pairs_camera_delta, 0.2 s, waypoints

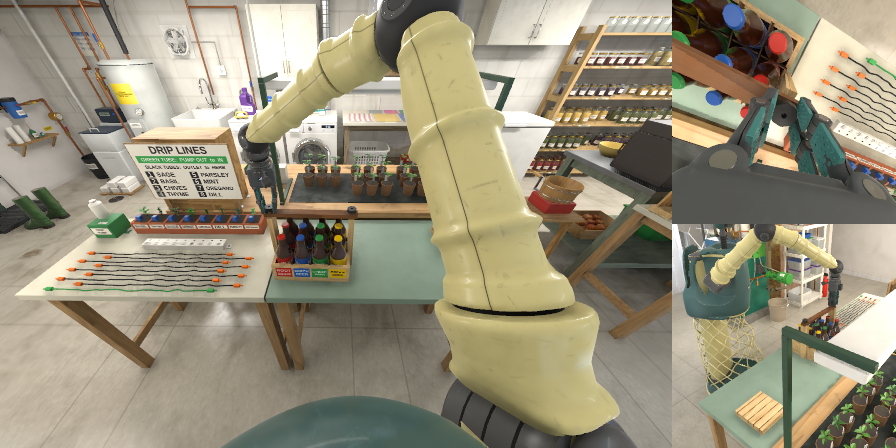R -237 -65 789, -1 78 62, -99 9 -12, 27. Base. Camera 1515, 0 -78 -62

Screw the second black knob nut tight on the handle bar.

position x=+0 y=+0 z=+0 rotation rx=+0.0 ry=+21.4 rz=+16.7 grip=-27 | base forward=+0 left=+0 turn_left=+0.0
